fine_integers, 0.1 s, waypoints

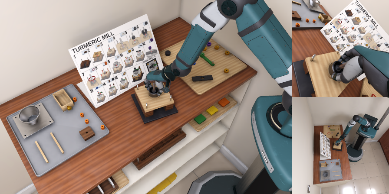R 468 -316 99, 0 0 -100, 77 -64 0, 38, tips 16 22 124, 20 77 126, 4 73 126. Base. Camera 516 454 1029, -1 -62 -78, -100 3 -1
46792,-31649,9918,-28417,-13379,-14,3798,1563,2184,12422,2046,7651,12550,417,7312,12597,0,0,0

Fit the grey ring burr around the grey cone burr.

46793,-31650,9678,-28449,-13291,-43,2408,1612,3628,12091,1953,7060,12495,460,6410,12359,0,0,-4
